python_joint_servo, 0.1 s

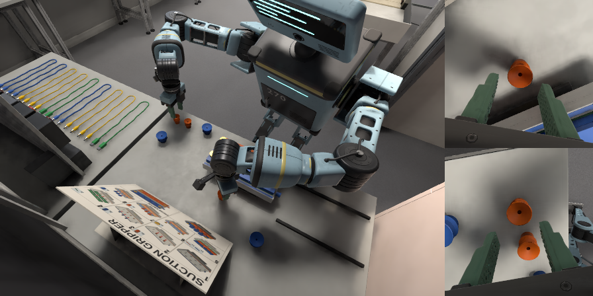R joints 135 69 -104 119 96 -89 122, 436 -343 82, 0 0 -100, -96 -28 0, 48. L joints 126 13 -96 74 -82 88 -149, 575 48 77, 0 0 -100, -49 -87 0, 48. Torso joints 380. Base. Camera 807 221 729, -45 -36 -82, -66 75 3
right.servo_j([2.365, 1.207, -1.814, 2.069, 1.669, -1.549, 2.134])
right.gripper.move(0.048)
left.servo_j([2.190, 0.234, -1.675, 1.293, -1.440, 1.528, -2.602])
left.gripper.move(0.048)
torso.move(0.380)
base.move(0.000, 0.000, 0.000)

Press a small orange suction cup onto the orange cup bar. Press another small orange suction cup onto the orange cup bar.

right.servo_j([2.358, 1.230, -1.813, 2.059, 1.658, -1.555, 2.098])
left.servo_j([2.191, 0.235, -1.674, 1.295, -1.440, 1.528, -2.603])
